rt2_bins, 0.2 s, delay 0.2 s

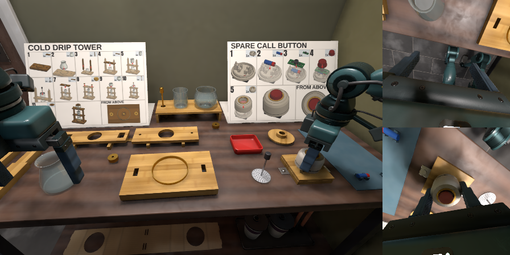R 438 -325 42, 0 0 -100, -70 72 0, 57. L 330 240 132, 0 0 -100, 0 -100 0, 110. Base. Camera 118 -4 365, 83 -4 -56, -4 -100 0

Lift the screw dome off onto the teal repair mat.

0 128 128 128 129 128 156 145 128 128 128 128 128 128 0 128 128 128
